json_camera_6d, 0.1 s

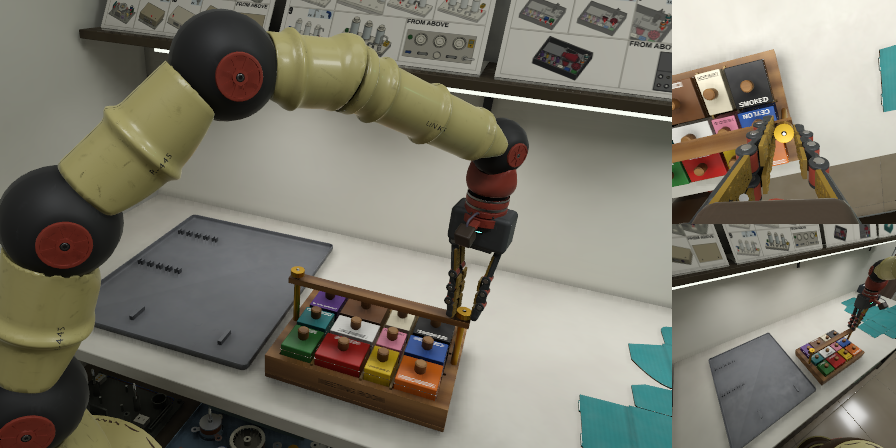R 217 135 891, -6 89 45, 86 28 -44, 23. Base. Camera 1545, 6 -89 -45
{"arm": {"position": [0.217, 0.135, 0.891], "rotation": [0.515, -0.362, 0.777, 0.855, 0.279, -0.437], "gripper": 0.023}, "base": [0.000, 0.000, 0.000]}

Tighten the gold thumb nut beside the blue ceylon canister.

{"arm": {"position": [0.217, 0.136, 0.891], "rotation": [0.622, -0.321, 0.714, 0.781, 0.323, -0.535], "gripper": 0.000}, "base": [0.000, 0.000, 0.000]}
